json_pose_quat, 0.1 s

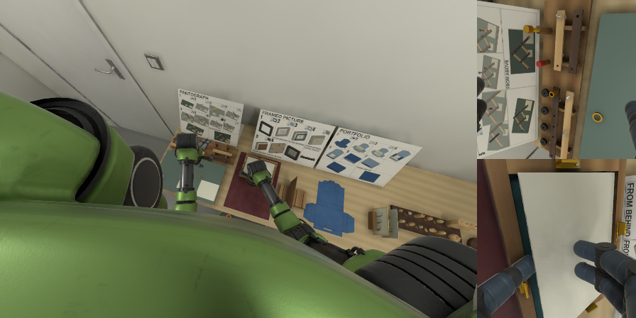R 410 22 64, 50 0 -87, 87 0 50, 34, tips 0 -26 145, 12 24 147, -12 24 146. L 385 313 210, 53 -1 -85, -85 1 -53, 126, tips 0 75 145, 12 -74 147, -12 -74 147. Base. Camera 87 20 1017, 37 13 -92, 32 -95 0
{"right": {"position": [0.410, 0.022, 0.064], "rotation": [0.181, 0.684, 0.683, 0.182], "gripper": 0.034, "thumb": [0.000, -0.026, 0.145], "index": [0.012, 0.024, 0.147], "middle": [-0.012, 0.024, 0.146]}, "left": {"position": [0.385, 0.313, 0.210], "rotation": [0.194, -0.675, 0.684, -0.198], "gripper": 0.126, "thumb": [0.000, 0.075, 0.145], "index": [0.012, -0.074, 0.147], "middle": [-0.012, -0.074, 0.147]}, "base": [0.000, 0.000, 0.000]}

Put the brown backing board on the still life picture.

{"right": {"position": [0.404, 0.022, 0.062], "rotation": [0.139, 0.693, 0.693, 0.138], "gripper": 0.033}, "left": {"rotation": [0.194, -0.675, 0.683, -0.198]}}
